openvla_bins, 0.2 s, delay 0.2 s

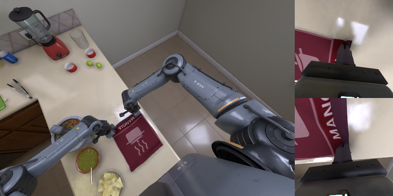R -92 122 839, 1 37 93, -63 -71 30, 3. L -258 248 789, 1 38 93, -63 -72 30, 3. Base. Camera 840, 0 -36 -93

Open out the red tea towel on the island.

133 129 112 129 126 128 16 133 128 112 130 126 129 14 128 128 128
